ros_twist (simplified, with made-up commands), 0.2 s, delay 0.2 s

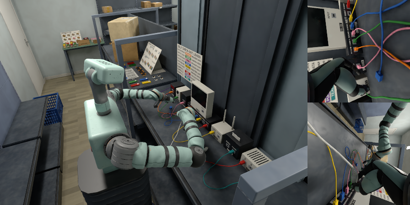R 495 104 119, 65 29 -71, -40 92 0, 3, tips 13 29 104, 13 50 105, 6 38 53. L 522 388 70, 36 61 -71, -86 51 0, 21, tips 13 -16 104, 13 -62 105, 6 -37 62. Base. Camera -13 -774 882, 27 80 -53, 93 -36 -7

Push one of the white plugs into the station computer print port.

right_twist: {linear: {x: 0.135, y: -0.015, z: -0.074}, angular: {x: -0.02, y: 0.00, z: -0.61}}
right_gripper: {position: 0.000}
right_thumb: {thumb_x: 0.000, thumb_y: 0.000, thumb_z: 0.000}
right_index: {index_x: 0.000, index_y: 0.000, index_z: 0.000}
right_middle: {middle_x: 0.000, middle_y: 0.000, middle_z: 0.000}
left_twist: {linear: {x: 0.000, y: 0.000, z: 0.000}, angular: {x: 0.00, y: 0.00, z: 0.00}}
left_gripper: {position: 0.020}
left_thumb: {thumb_x: 0.000, thumb_y: 0.000, thumb_z: 0.000}
left_index: {index_x: 0.000, index_y: 0.000, index_z: 0.000}
left_middle: {middle_x: 0.000, middle_y: 0.000, middle_z: 0.000}
cmd_vel: {linear: {x: 0.000, y: 0.000}, angular: {z: 0.00}}
